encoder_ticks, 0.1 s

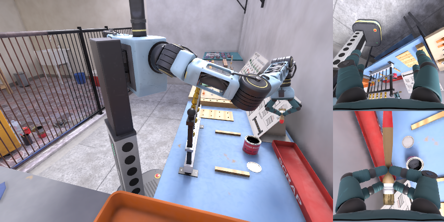R joints 55 58 -48 83 54 -108 -101, 495 -461 247, -9 -32 -94, -43 87 -25, 1, tips 19 -9 108, 19 8 108, -19 17 107, -19 -18 108. L joints 55 107 -61 107 -60 81 1, 340 438 304, 1 -38 -93, 100 3 0, 112, tips 18 66 131, 19 -66 131, -19 -66 131, -19 66 131. Torso joints 755. Base. Camera -243 -734 618, 44 77 -47, 86 -51 -3
2668,2704,1497,2995,2658,823,900,1,19,-9,108,19,8,108,-19,17,107,-19,-18,108,2669,3262,1353,3265,1367,2972,2057,112,18,66,131,19,-66,131,-19,-66,131,-19,66,131,755,0,0,2048

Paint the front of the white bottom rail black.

2675,2695,1425,3025,2581,829,777,0,19,1,99,19,-6,94,-19,0,96,-19,0,93,2669,3262,1353,3265,1367,2972,2057,112,18,66,131,19,-66,131,-19,-66,131,-19,66,131,755,0,0,2048
